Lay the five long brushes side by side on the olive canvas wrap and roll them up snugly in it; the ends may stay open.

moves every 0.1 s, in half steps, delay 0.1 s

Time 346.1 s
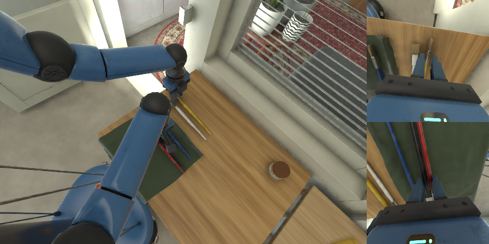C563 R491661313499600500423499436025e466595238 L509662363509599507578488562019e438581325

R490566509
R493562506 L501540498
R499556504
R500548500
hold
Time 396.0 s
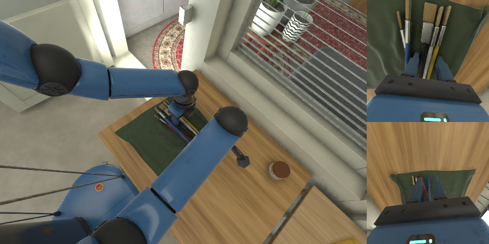C563 R534649297499600500438500422025e480592239 L512666337501600500572500570043e442580316

L500530500
L498524499
L497516497499500502503
L495510496
L491510494497500503495
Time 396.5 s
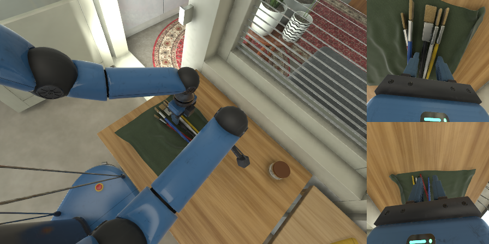C563 R534649297499600500438500422025e480592239 L512662337500600500572500570043e440581315

L487514490496500505500
L485520488496500505487
L482526485493500506500
L481530482493500506495
L481536482493498506500
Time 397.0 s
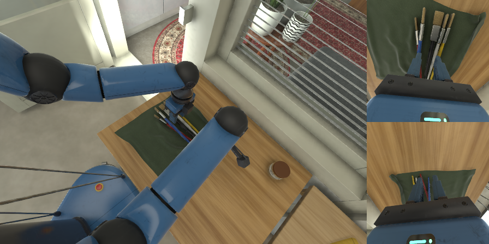C563 R534649297499600500438500422025e480592239 L508656334496600495572506569029e436584314

L481542482493498506497
L482544485495500507500
L486546486496500505500
L491546490
L494544493
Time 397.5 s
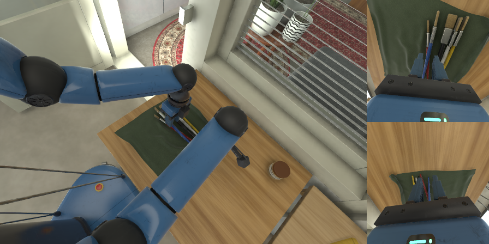C563 R534649297499600500438500422025e480592239 L504657330491599490570513570025e434585313

hold
L498540499499500502503
L500540500
hold
L502538501500500500495
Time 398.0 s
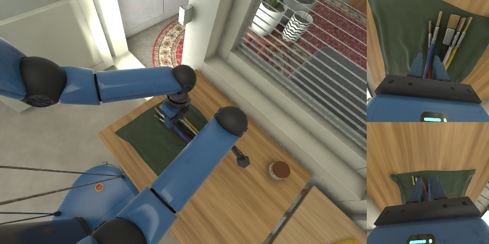C563 R534649297499600500438500422025e480592239 L503657329490599490570514570028e434585313

L500538500
hold
hold
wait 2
L500544500
L498550499
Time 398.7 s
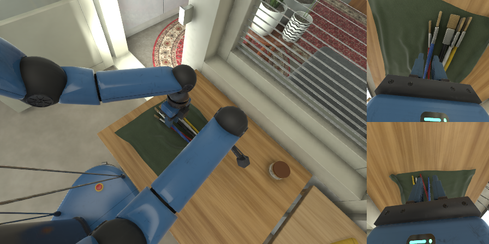C563 R534649297499600500438500422025e480592239 L503657329490599490570514570023e434585313

L498554499500502500503
L497554501500502500497
L497554501
L497556501
L497554501501502498506
